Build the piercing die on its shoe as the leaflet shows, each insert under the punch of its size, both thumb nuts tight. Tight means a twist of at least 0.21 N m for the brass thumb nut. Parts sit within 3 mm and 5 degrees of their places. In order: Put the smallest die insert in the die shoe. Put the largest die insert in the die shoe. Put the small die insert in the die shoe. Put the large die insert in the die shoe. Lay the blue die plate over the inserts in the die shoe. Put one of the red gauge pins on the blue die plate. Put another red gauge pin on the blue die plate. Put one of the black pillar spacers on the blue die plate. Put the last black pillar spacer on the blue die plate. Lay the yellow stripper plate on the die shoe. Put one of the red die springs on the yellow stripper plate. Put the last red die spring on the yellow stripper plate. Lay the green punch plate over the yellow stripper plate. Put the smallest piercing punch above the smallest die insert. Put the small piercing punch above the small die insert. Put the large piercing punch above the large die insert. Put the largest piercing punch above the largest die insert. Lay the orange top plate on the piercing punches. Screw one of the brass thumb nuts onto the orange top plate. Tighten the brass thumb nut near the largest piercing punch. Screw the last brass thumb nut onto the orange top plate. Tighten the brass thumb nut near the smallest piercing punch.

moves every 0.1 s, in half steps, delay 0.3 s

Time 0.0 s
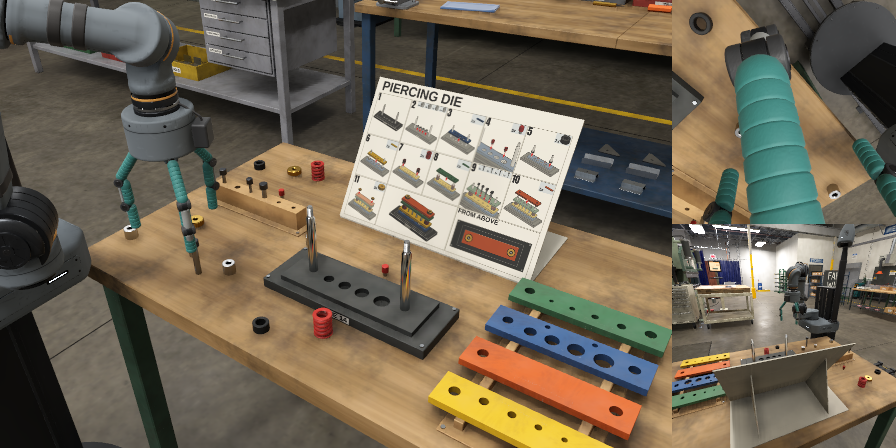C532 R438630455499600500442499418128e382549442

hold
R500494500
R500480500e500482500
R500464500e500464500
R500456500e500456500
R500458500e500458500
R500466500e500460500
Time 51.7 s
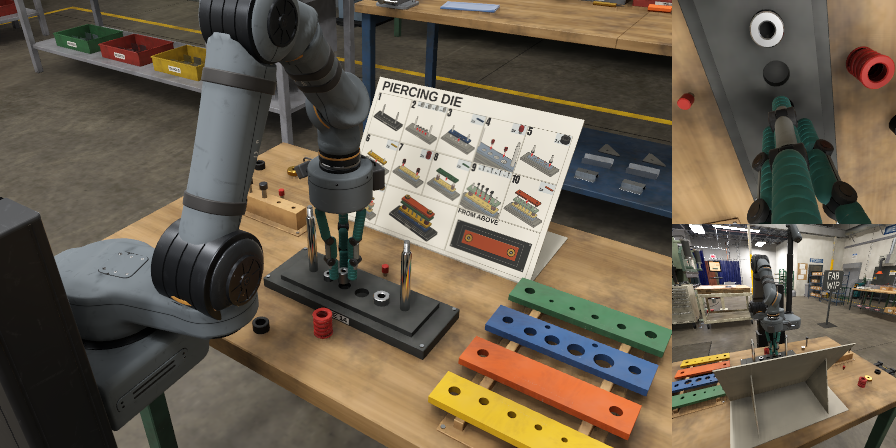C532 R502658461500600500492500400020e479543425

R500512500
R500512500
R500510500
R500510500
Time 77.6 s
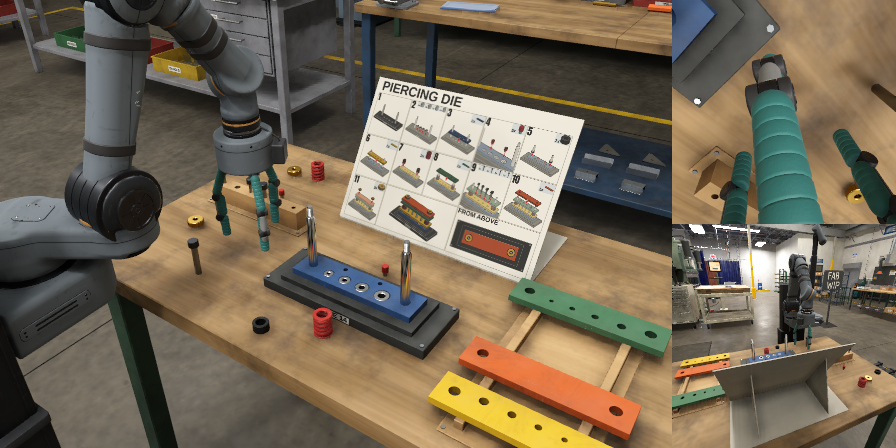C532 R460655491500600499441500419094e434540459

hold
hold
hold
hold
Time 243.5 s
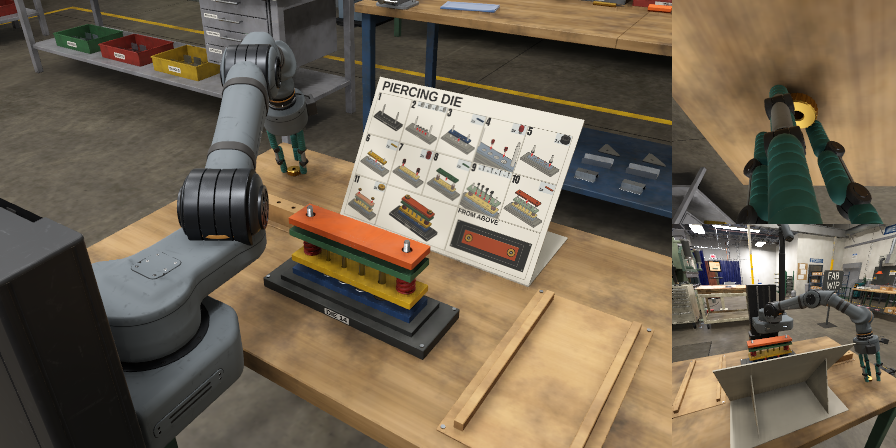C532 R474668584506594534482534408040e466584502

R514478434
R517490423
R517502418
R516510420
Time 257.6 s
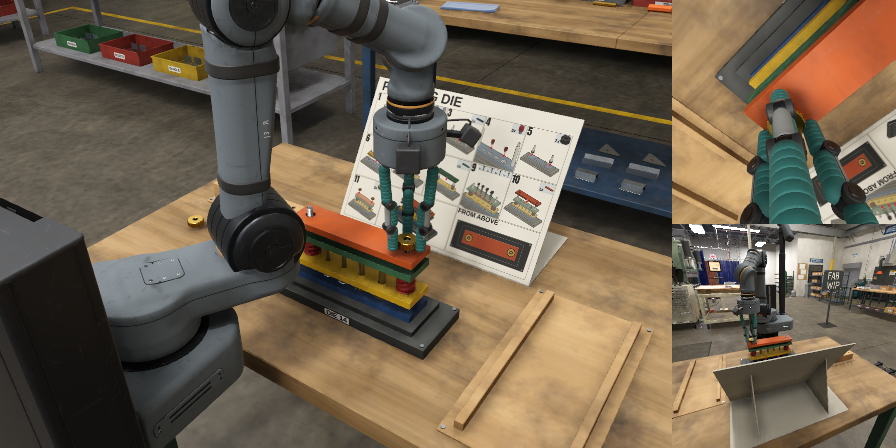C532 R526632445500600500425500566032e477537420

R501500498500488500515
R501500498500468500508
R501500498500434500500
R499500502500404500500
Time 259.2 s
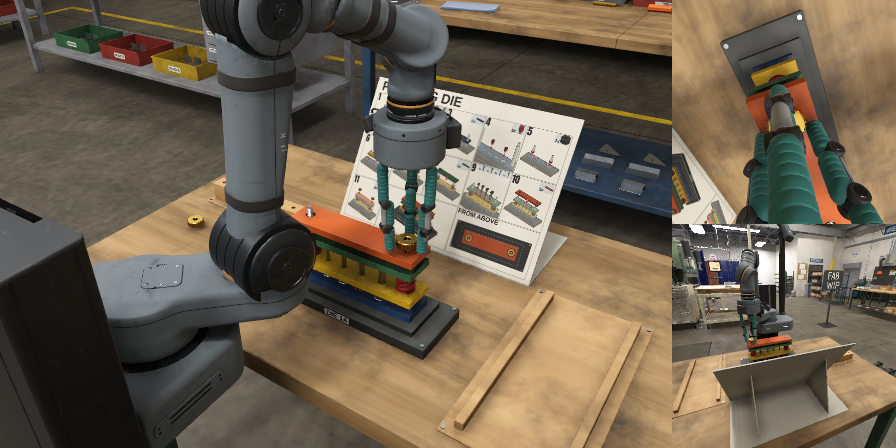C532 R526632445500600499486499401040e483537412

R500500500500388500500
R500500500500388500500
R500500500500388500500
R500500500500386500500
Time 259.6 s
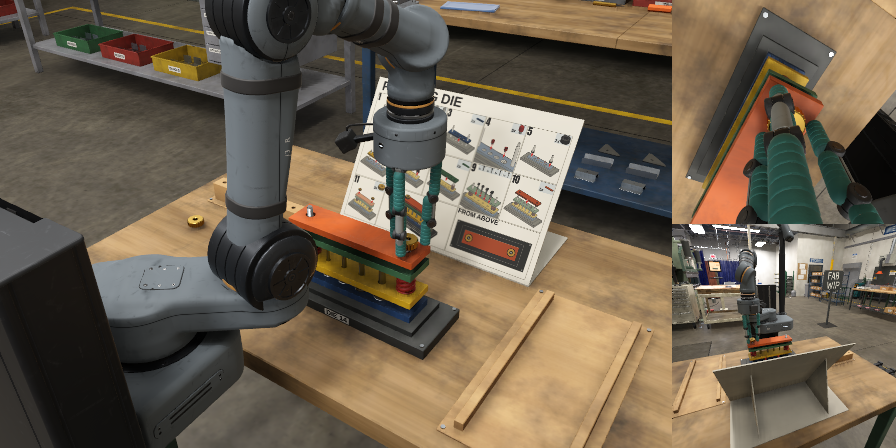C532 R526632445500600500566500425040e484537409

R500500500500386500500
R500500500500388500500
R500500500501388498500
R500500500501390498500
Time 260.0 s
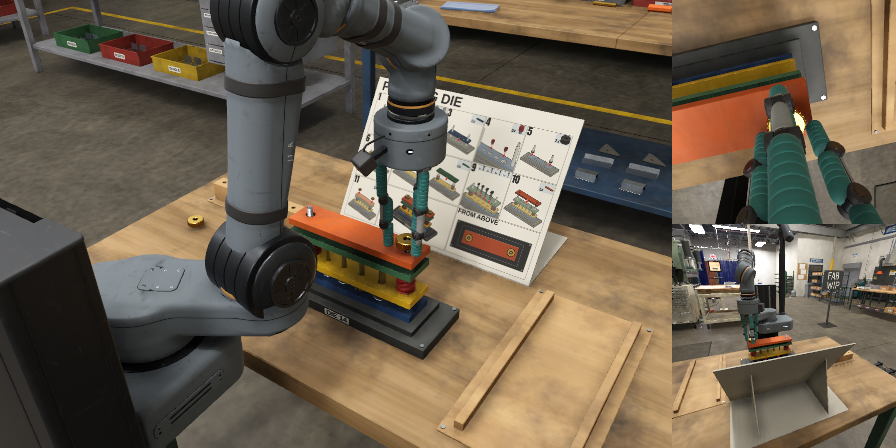C532 R526632445500600500600500500040e486538407

R500500500498406499500
R500500500498430499460
hold
R500500500500506500500
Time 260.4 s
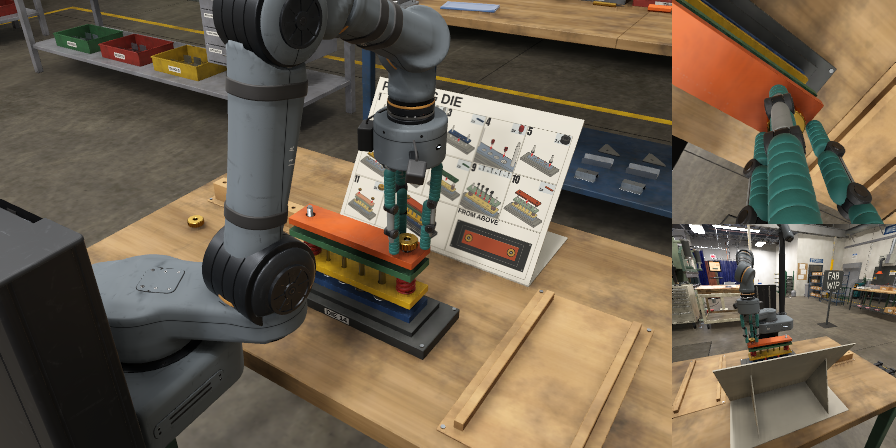C532 R526632445500600500568500573040e487538406

R500500500500556500500
R500500500502594501500
R500500500502612501500e501498498
R500500500501616503500
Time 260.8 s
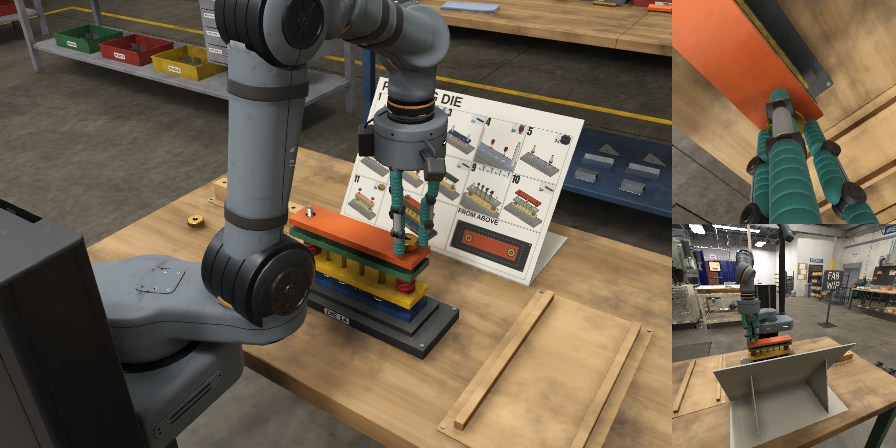C532 R526632445500600500558500582033e487538406

R500500500501614503500
R500500500502614501500
R500500500502616501500
R500500500502614501500
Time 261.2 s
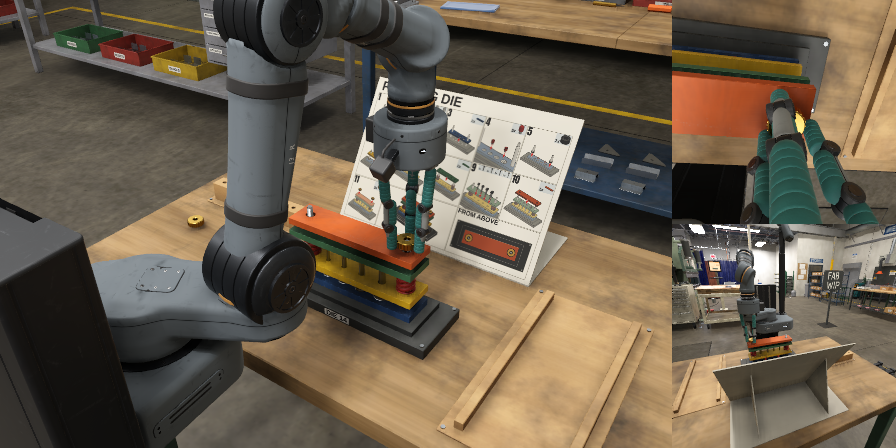C532 R526632445500600500599500512032e487538406

R500500500502614501500
R500500500502616501500
R500500500502614501500
R500500500502614501500
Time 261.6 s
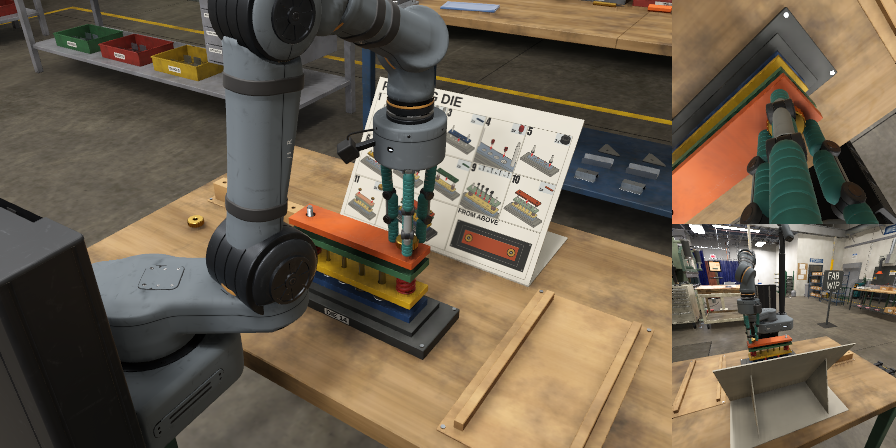C532 R526632445500600500574500433032e485537408

R500500500502614501500e493500506
R500500500502614501500
R500500500502614501500
R500500500502614501500
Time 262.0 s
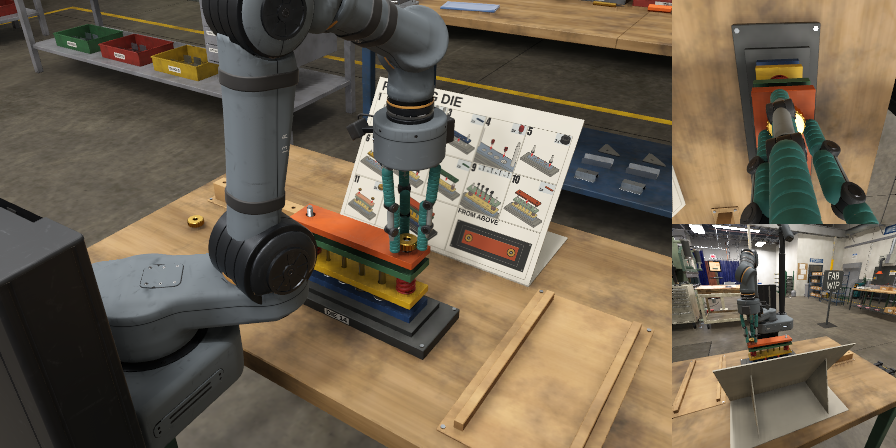C532 R526632445500600500497500400032e483537411

R500500500502616501500
R500500500502614501500
R500500500502614501500
R500500500502614501500e490500513
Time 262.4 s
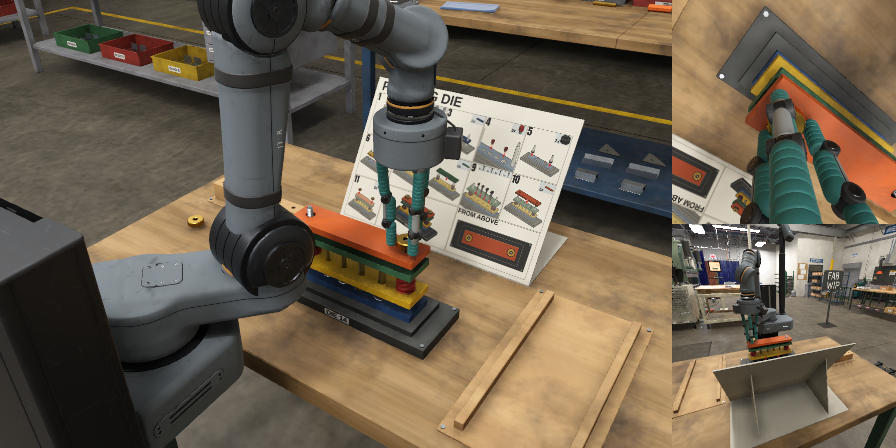C532 R526632445500600500422500437032e482537413

R500500500500614500500
R500500500502612501500
R500500500502594501500
R500500500500572500500
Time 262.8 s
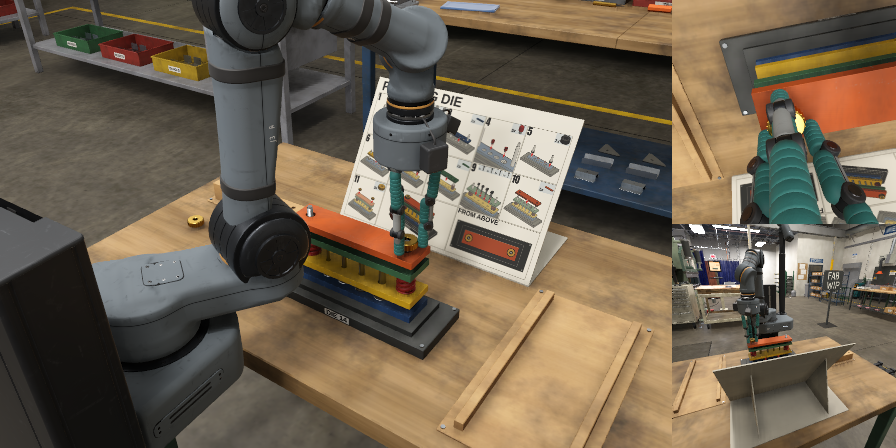C532 R526632445500600500402500518032e479537417

R500500500500540500500
hold
hold
R500500500500486500515
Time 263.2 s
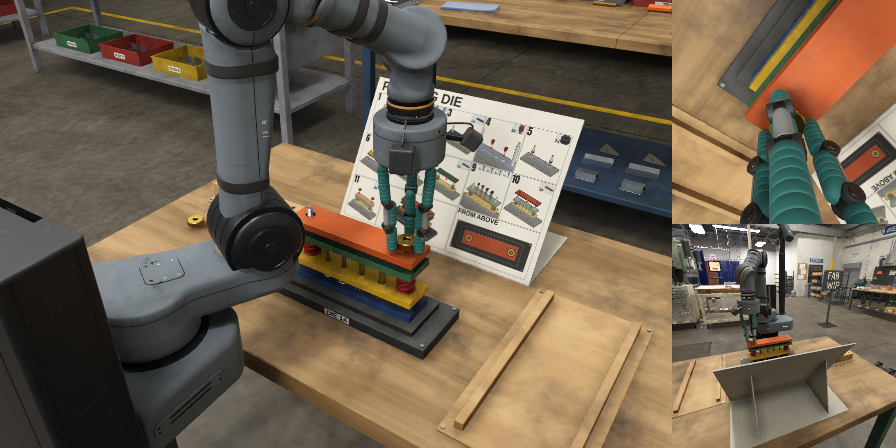C532 R526632445500600500432500573032e477537421

R500500500500468500508
R500500500500434500500e509500482
R500500500500404500500
R501500498500390500500
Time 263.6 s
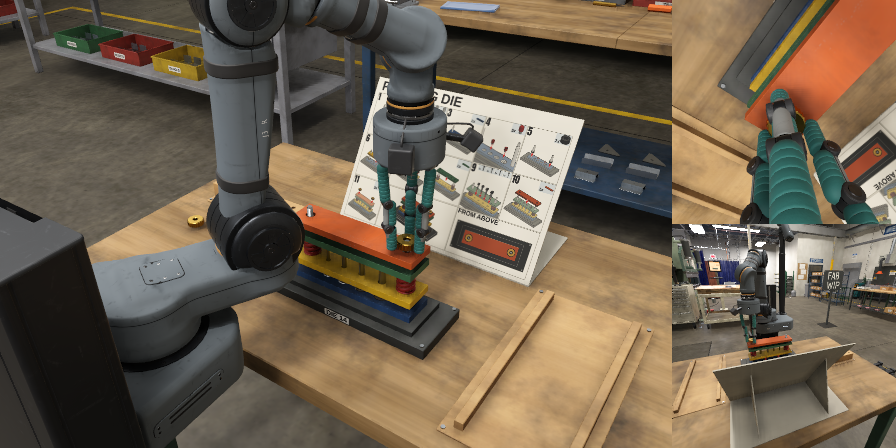C532 R526632445500600500428500569035e477537421

R500500500500388500500
R499500502500386500500
R500500500501386498500
R500500500501388498500
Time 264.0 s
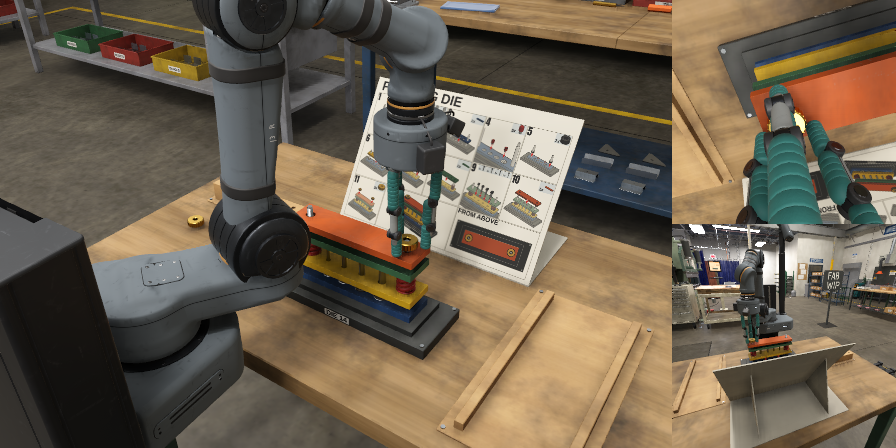C532 R526632445500600500400500506040e479537417

R500500500500388500500
R500500500500388500500e517502481
R500500500500388500500
R501500498500388500500
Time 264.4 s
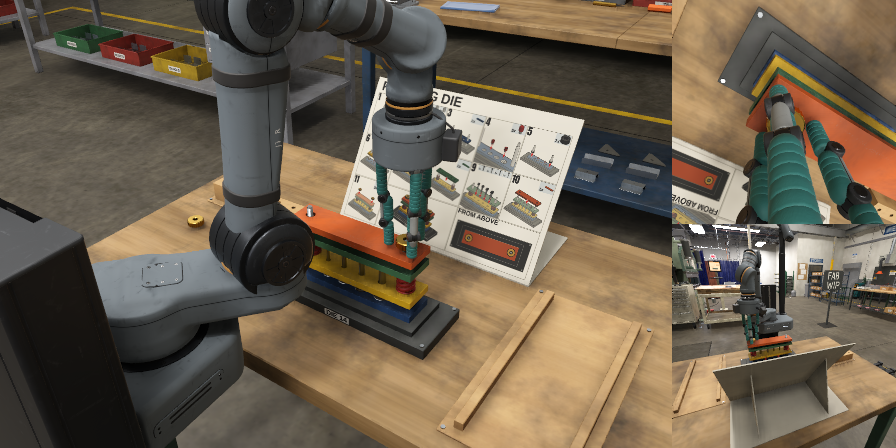C532 R526632445501600500430500428040e481537414

R500500500500388500500
R499500502500388500500
R500500500500386500500
R500500500500386500500
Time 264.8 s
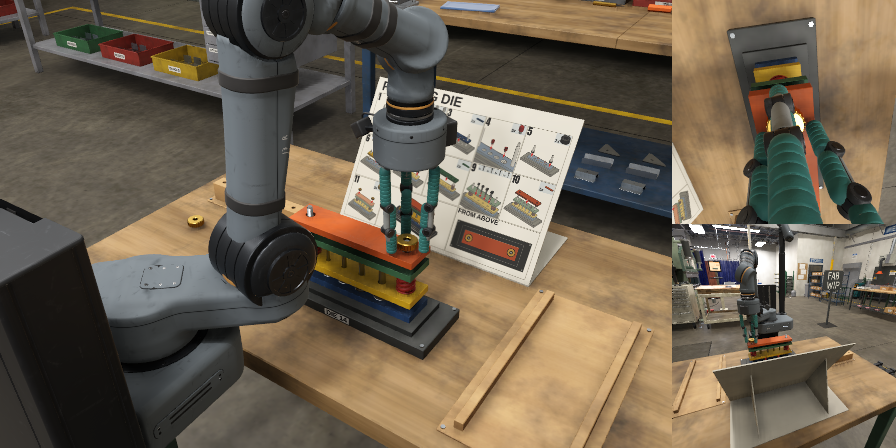C532 R526632445500600500507500400040e483537410

R500500500498388499500
R500500500498388499500
R500500500500388500500
R500500500500388500500
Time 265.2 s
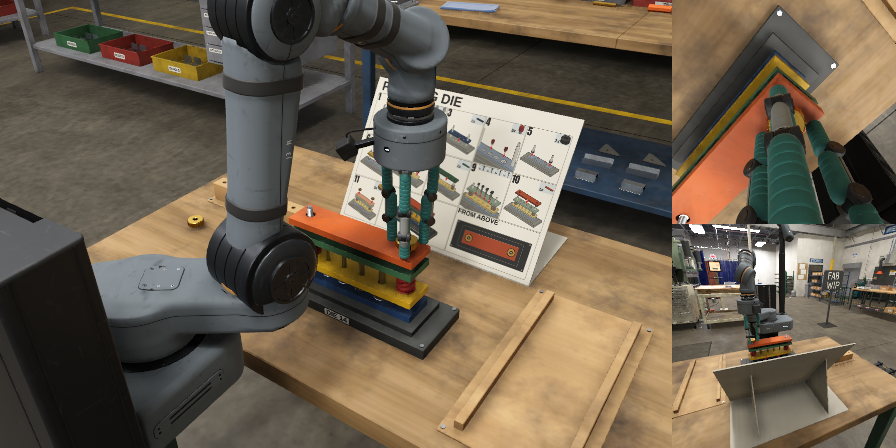C532 R526632445500600500580500440040e485537408

R500500500500386500500
R500500500500386500500
R500500500500392500500
R500500500501408498500
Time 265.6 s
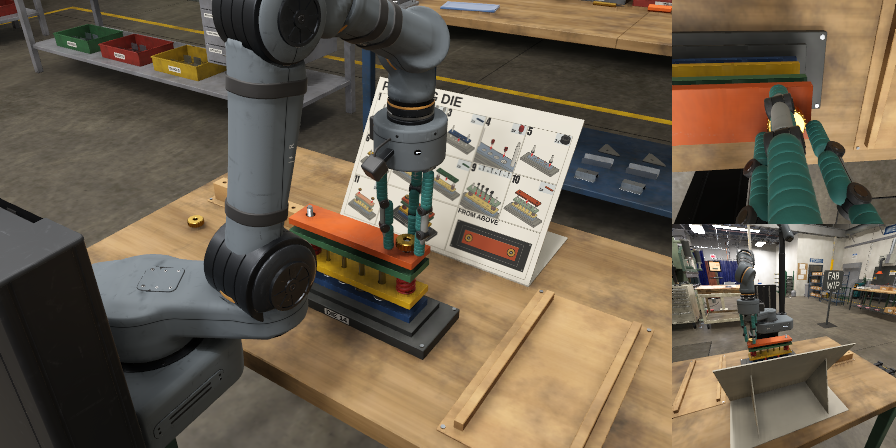C532 R526632445500600500598500521040e487538407

R500500500501430498460
R500500500
R500500500500506500500
R500500500500554500500
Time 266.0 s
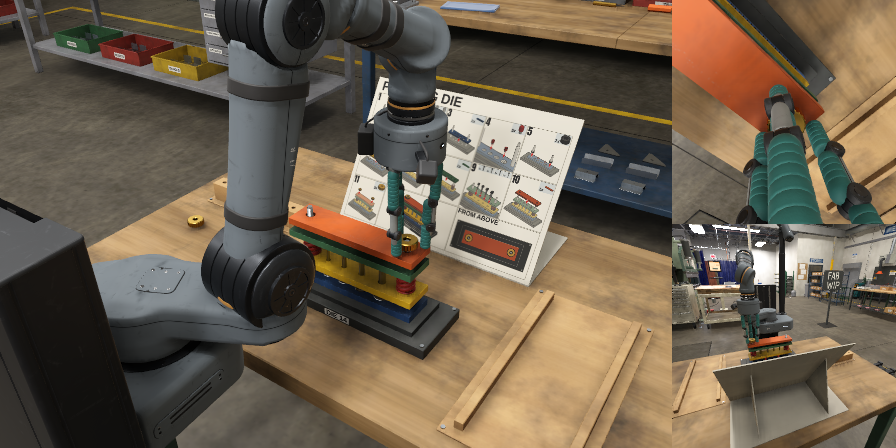C532 R526632445500600500558500581040e487538406

R499500502499594502500
R499500502499612502500
R500500500502616501500e500500500
R500500500502614501500
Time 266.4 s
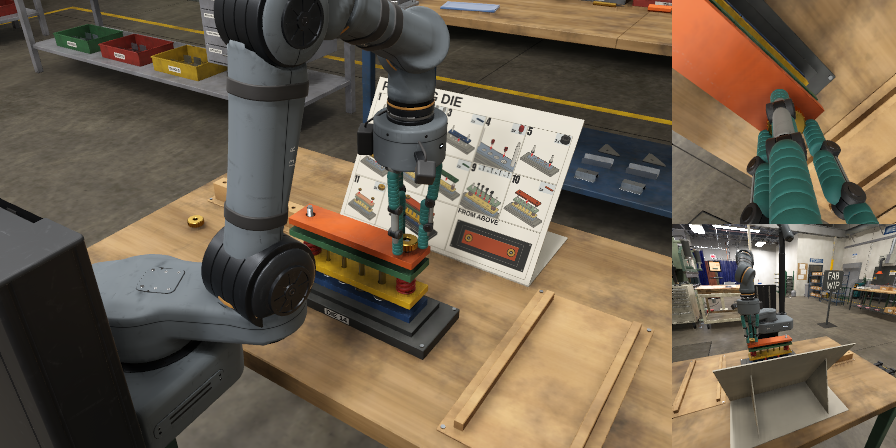C532 R526632445500600500572500570032e487538406

R500500500502614501500
R500500500502614501500
R500500500502616501500
R500500500502616501500
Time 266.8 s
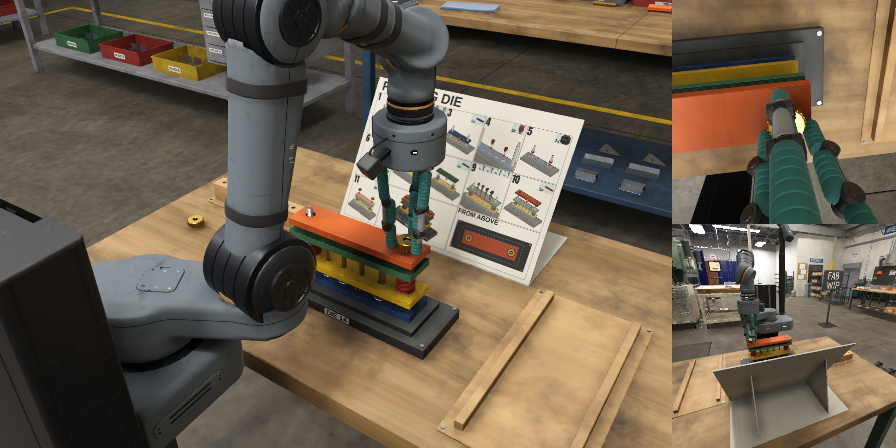C532 R526632445500600500600500491032e487538407

R500500500502614501500
R500500500502614501500
R500500500502614501500
R500500500502616501500e492500503
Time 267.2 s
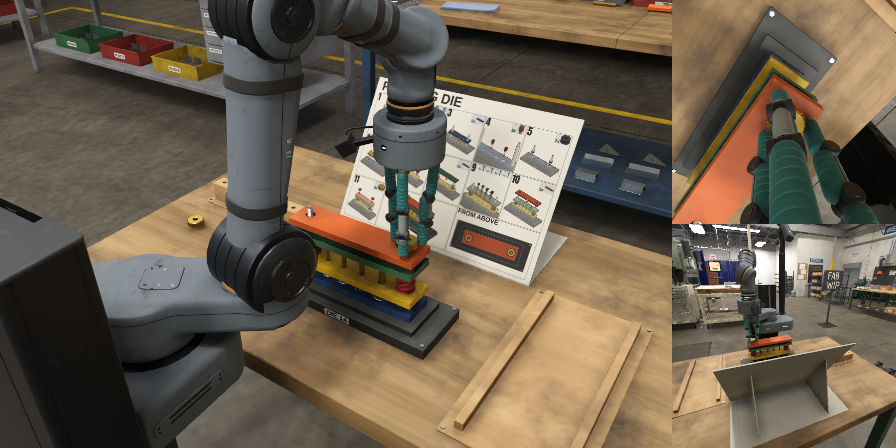C532 R526632445500600499558499418032e485537409

R500500500503614499500
R500500500503614499500
R500500500502614501500
R500500500502614501500
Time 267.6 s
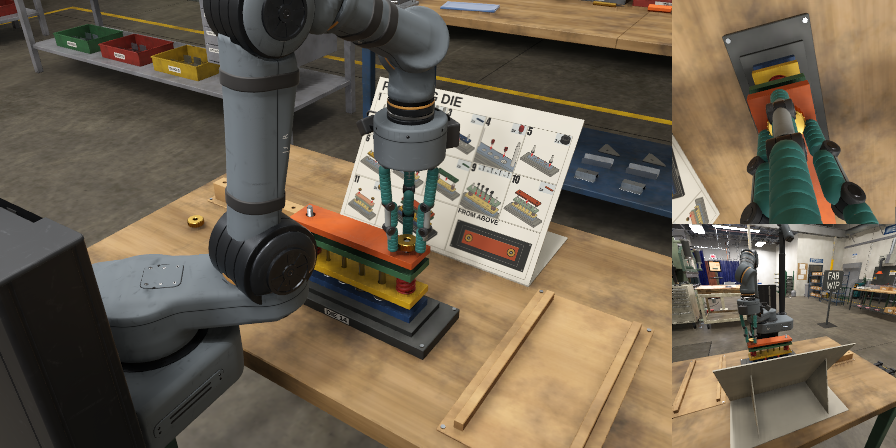C532 R526632445500600499476499403032e484537411

R500500500500614500500
R500500500500616500500
R500500500502614501500e494498515
R500500500502614501500
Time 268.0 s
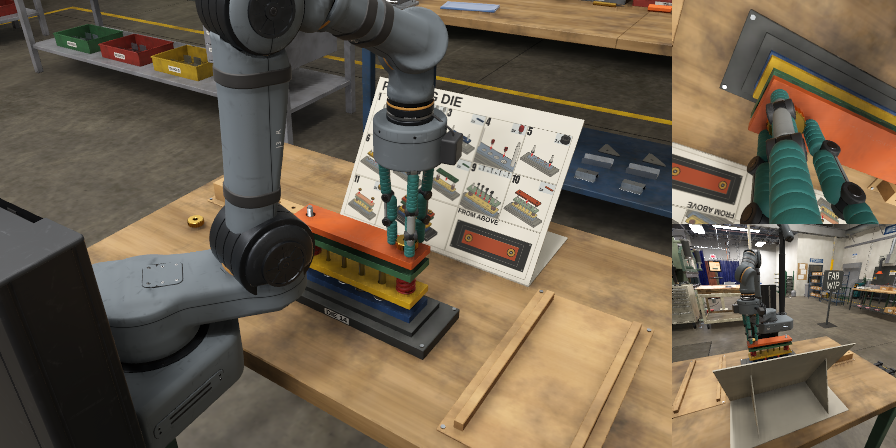C532 R526632445500600500411500455032e481537414

R500500500502612501500
R500500500502594501500
R500500500500570500500
R500500500500540500500
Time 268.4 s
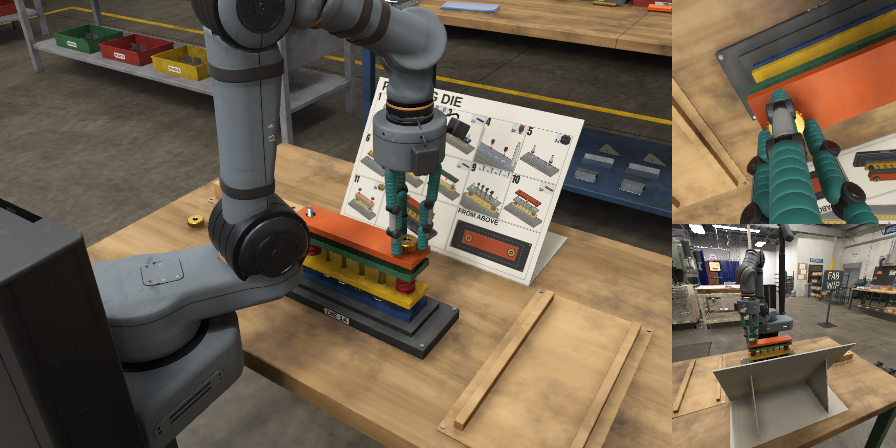C532 R526632445500600500408500539032e479537417

hold
hold
R500500500500486500514
R500500500500468500508
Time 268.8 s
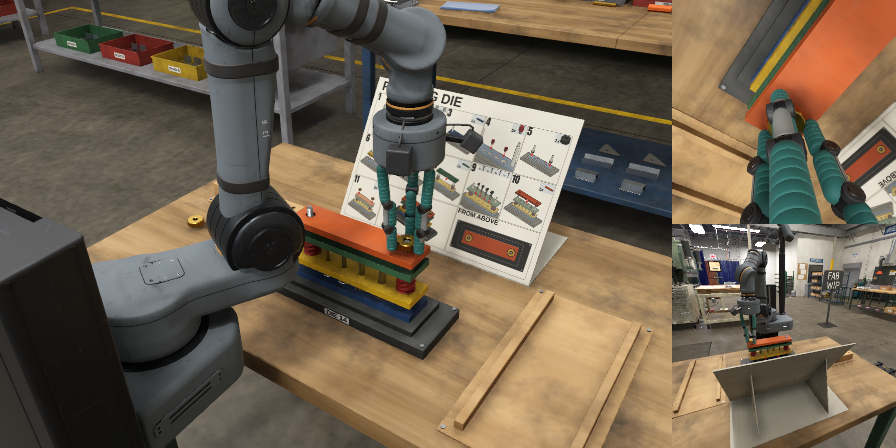C532 R526633445500600500433501574032e477537421

R502500501500434500500
R502500501500404500500e514502477
R500500500500390500500
R499500497500388500500
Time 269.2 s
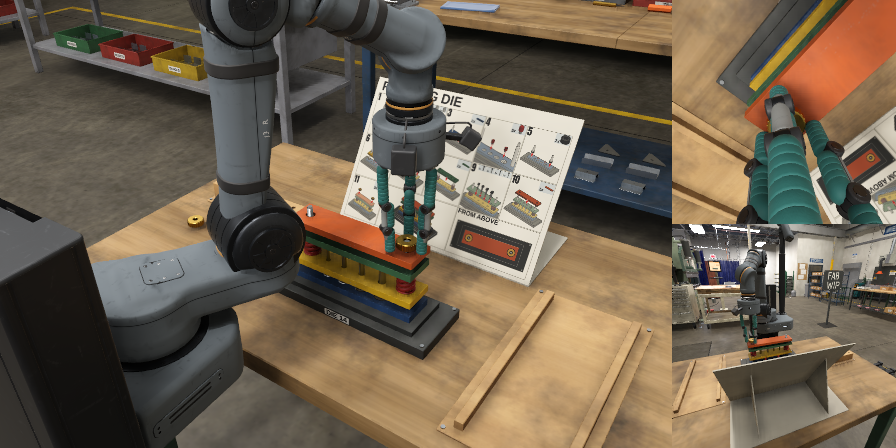C532 R526632445500600500421501562040e477537420

R500500500500386500500
R499500502500386500500
R500500500500388500500
R501500498500388500500
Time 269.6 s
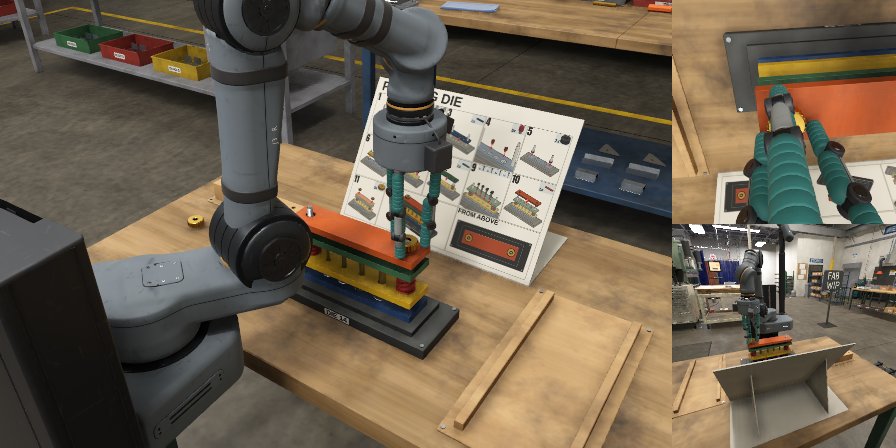C532 R526633445500600500401500485040e480537416

R500500500500388500500
R500500500500388500500
R500500500500386500500
R500500500500386500500
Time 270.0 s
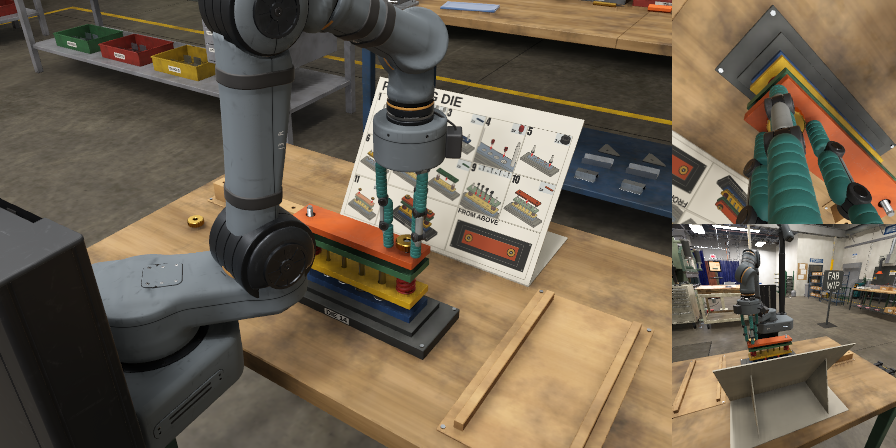C532 R526633445500600500447500415040e482537413

R500500500500388500500
R500500500500388500500
R500500500500388500500
R500500500500388500500
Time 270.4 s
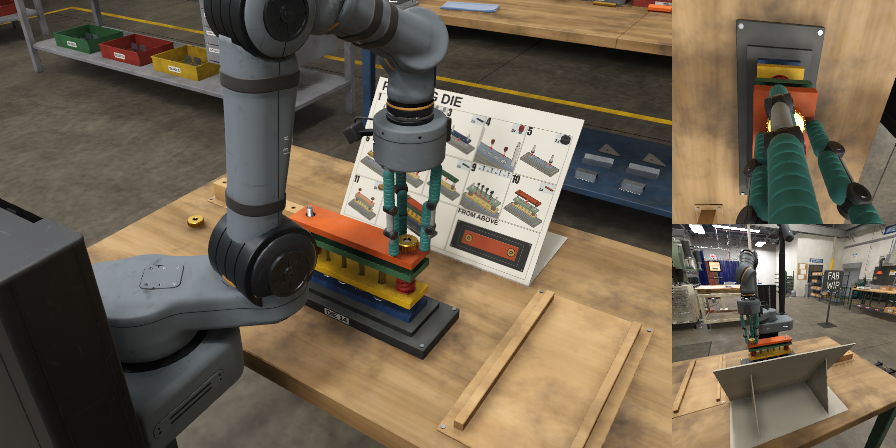C532 R526633445500600500529500404040e484537410

R500500500500386500500
R500500500500386500500
R500500500500388500500
R500500500501388498500
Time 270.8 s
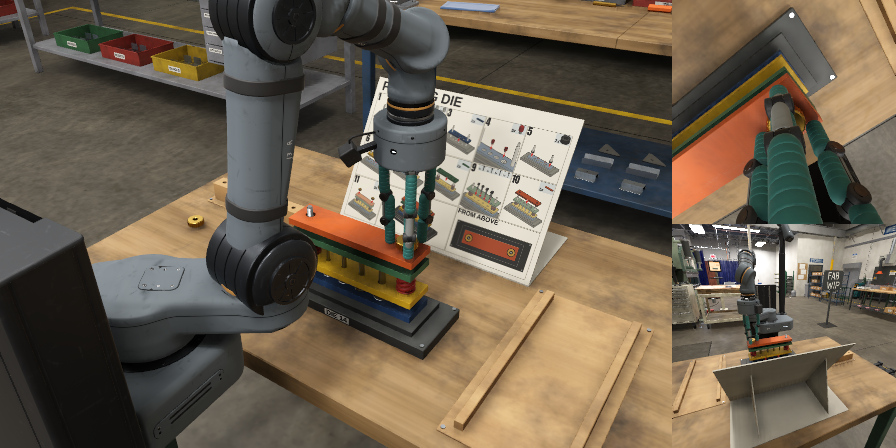C532 R526633445500600500591500458040e486537408

R500500500501388498500
R500500500498390499500
R500500500498406499500
R500500500500430500460
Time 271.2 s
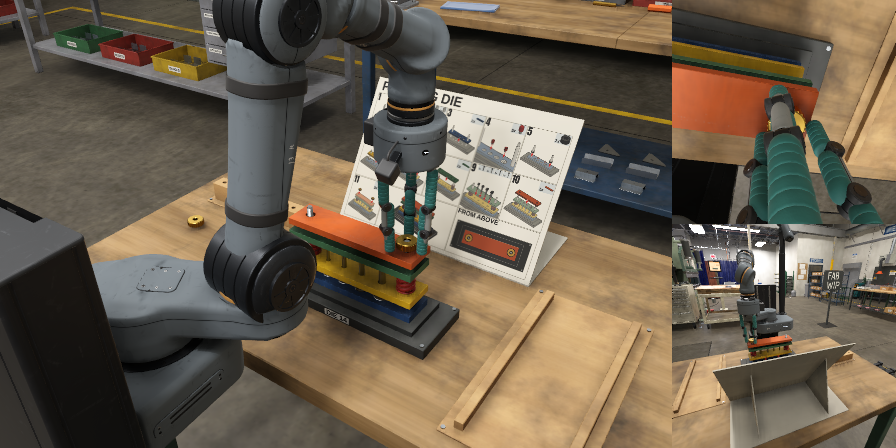C532 R526633445500600501591500540040e487538406

hold
R500500500500506500500
R499500502500554500500
R499500502500594500500e501500498
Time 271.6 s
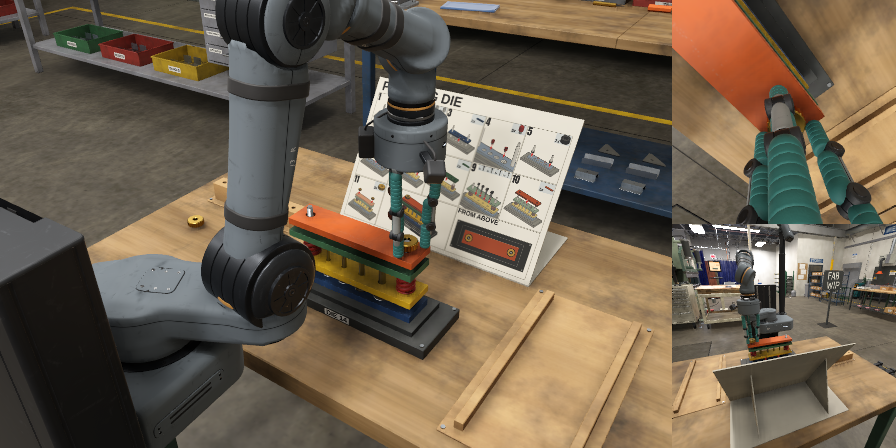C532 R526633445500600500551500586037e487538406

R500500500502612501500
R500500500502616501500
R499500502501616503500
R499500502501616503500
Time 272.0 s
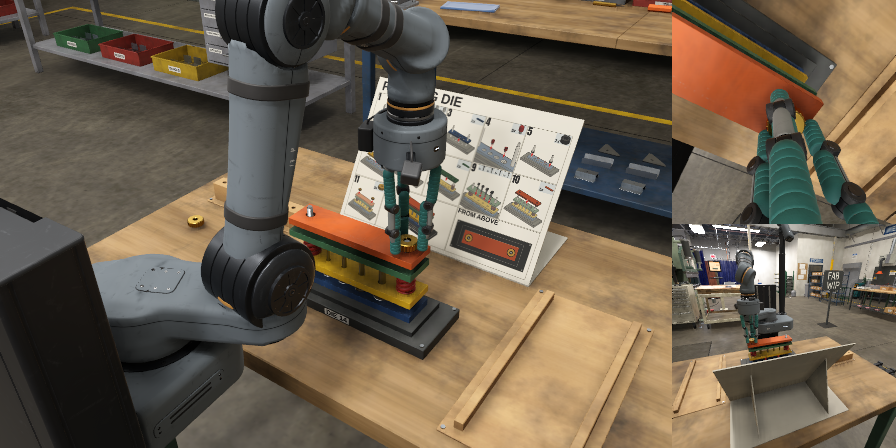C532 R526633445500600500585500553032e487538406

R499500502501614503500
R500500500502614501500
R500500500502614501500
R500500500502614501500
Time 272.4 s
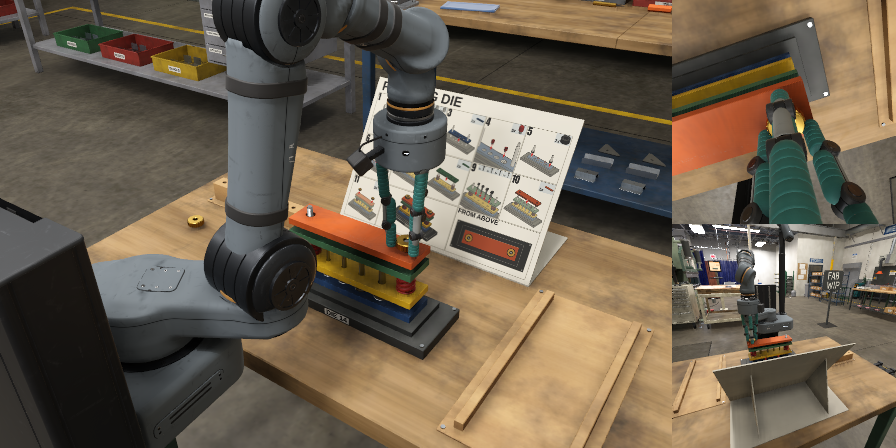C532 R526633445500600500595500469032e487538407

R500500500502614501500
R500500500502616501500
R500500500502616501500
R500500500502614501500e492500508
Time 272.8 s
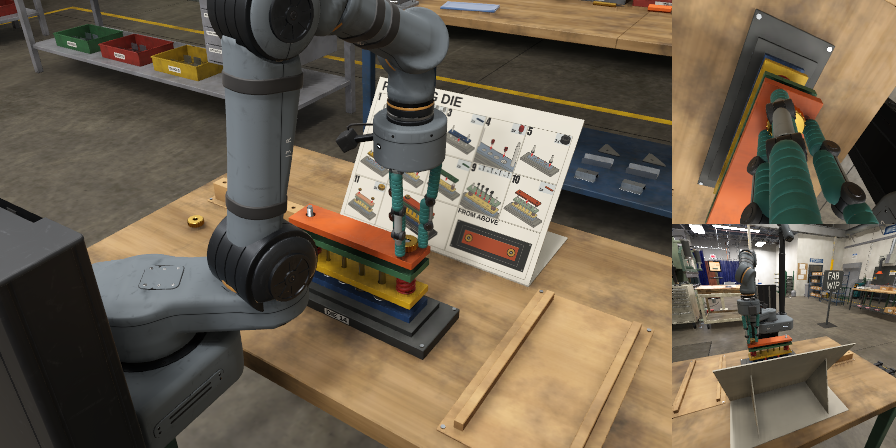C532 R526633445500600500539500408032e485537409

R500500500502614501500
R500500500502614501500
R500500500502614501500
R500500500500614500500
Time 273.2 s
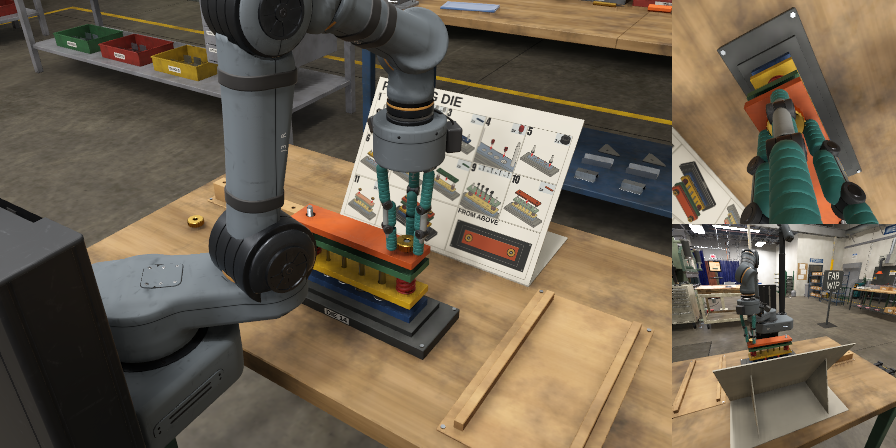C532 R526633445500600500455500410032e483537411

R500500500502614501500e492500514
R500500500502614501500
R500500500502614501500
R500500500500612500500
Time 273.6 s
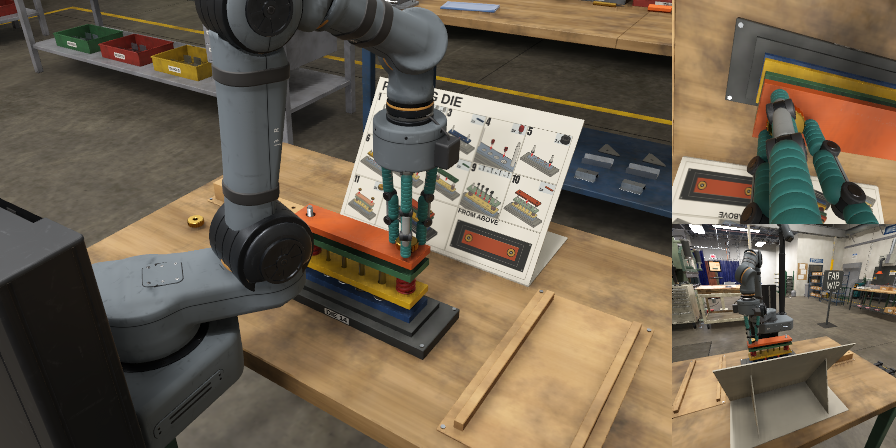C532 R526633445500600500403500476032e481537415

R500500500500594500500
R501500498500572500500
R501500498500540500500e500500500
R501500498500514500500
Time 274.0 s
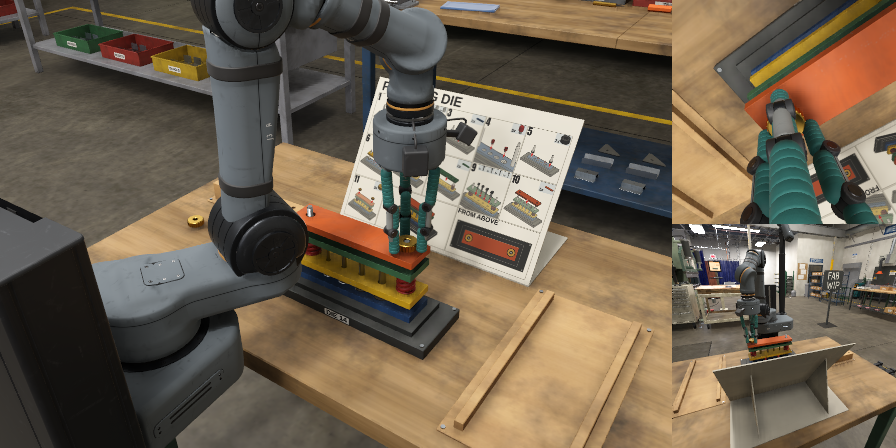C532 R526633445500600500417500555032e478537419

hold
hold
R500500500500486500514
R500500500500466500508
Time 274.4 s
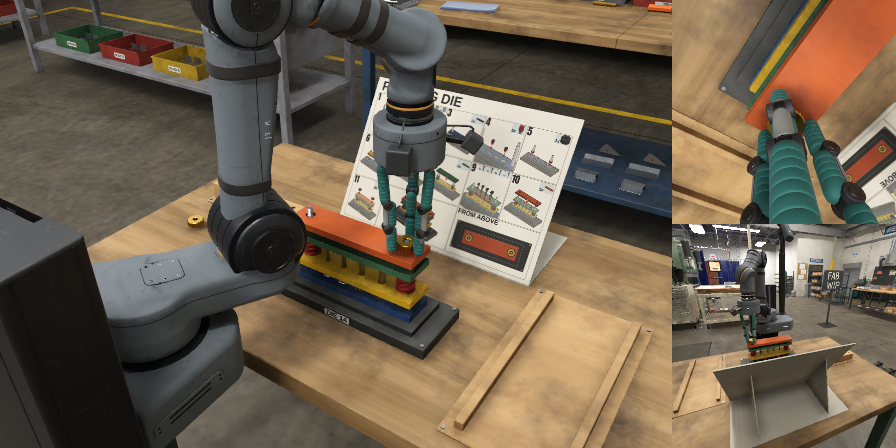C532 R526633445500600500434500575032e478537420

R500500500500434500500
R500500500500404500500
R500500500500390500500
R500500500500388500500
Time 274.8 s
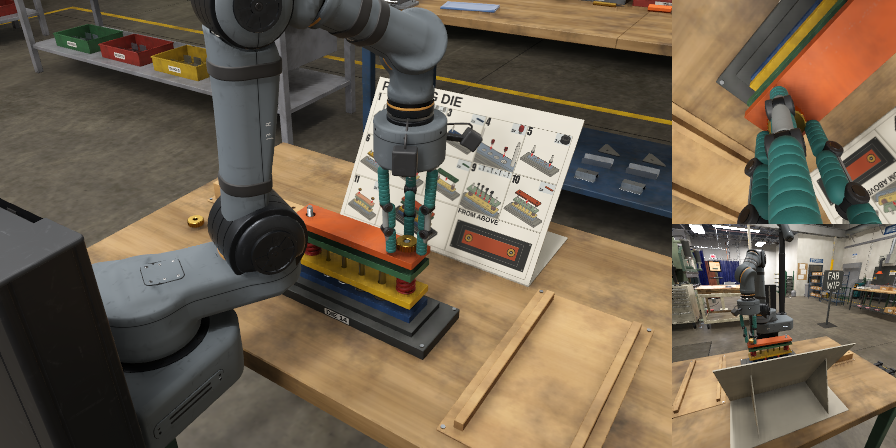C532 R526633445500600500421500562040e478537419

R500500500500386500500
R500500500500386500500
R500500500501388498500
R500500500501388498500
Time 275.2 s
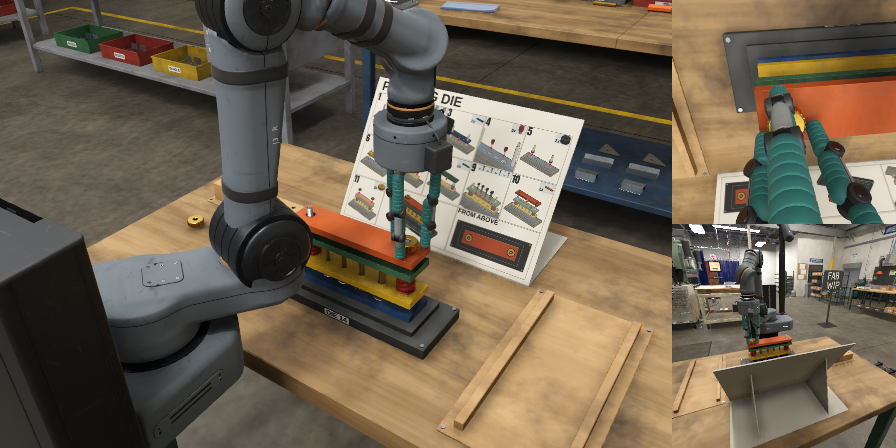C532 R526633445500600500401500485040e480537416

R500500500500388500500e515500480
R500500500500388500500
R500500500500388500500
R500500500500386500500
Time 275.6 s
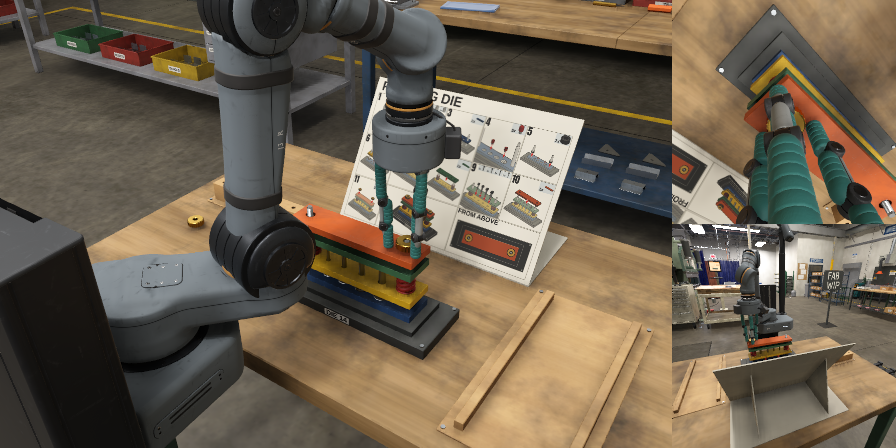C532 R526633445501600500447500415040e482537413

R500500500498388499500
R500500500500388500500
R500500500500388500500
R500500500500388500500
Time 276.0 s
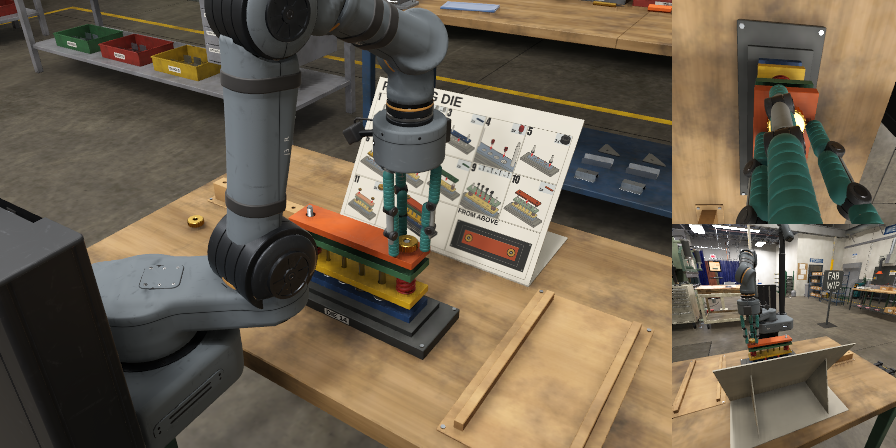C532 R526633445500600500528500404040e484537409

R500500500498386499500
R500500500498386499500
R500500500500388500500
R500500500500388500500
